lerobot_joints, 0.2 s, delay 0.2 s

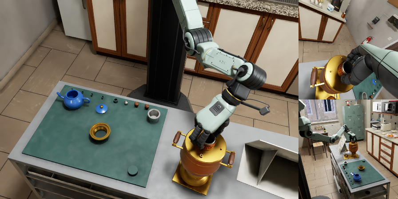R joints -38 57 60 -37 -104 65, 726 358 284, 0 1 -100, 77 -64 0, 53, tips 19 19 149, 31 91 150, 8 92 150, -14 51 68. Torso joints 691. Base. Camera 1274 299 1093, -61 -18 -77, -33 94 4
{"j1.pos": -38.0, "j2.pos": 56.7, "j3.pos": 60.0, "j4.pos": -37.2, "j5.pos": -104.1, "j6.pos": 64.7, "grip.pos": 46, "thumb_x.pos": 19.3, "thumb_y.pos": 19.2, "thumb_z.pos": 148.7, "index_x.pos": 31.1, "index_y.pos": 91.4, "index_z.pos": 149.9, "middle_x.pos": 8.2, "middle_y.pos": 91.8, "middle_z.pos": 149.8, "ring_x.pos": -14.2, "ring_y.pos": 51.3, "ring_z.pos": 67.7, "t1.pos": 691.0, "forward.pos": 0.0, "left.pos": 0.0, "turn_left.pos": 0.0}

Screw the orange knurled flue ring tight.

{"j1.pos": -38.7, "j2.pos": 62.3, "j3.pos": 48.2, "j4.pos": -39.0, "j5.pos": -107.1, "j6.pos": 78.6, "grip.pos": 33, "thumb_x.pos": 19.4, "thumb_y.pos": 31.9, "thumb_z.pos": 147.1, "index_x.pos": 29.9, "index_y.pos": 85.0, "index_z.pos": 149.1, "middle_x.pos": 8.0, "middle_y.pos": 85.1, "middle_z.pos": 148.8, "ring_x.pos": -14.3, "ring_y.pos": 51.3, "ring_z.pos": 67.7, "t1.pos": 690.9, "forward.pos": 0.0, "left.pos": 0.0, "turn_left.pos": 0.0}
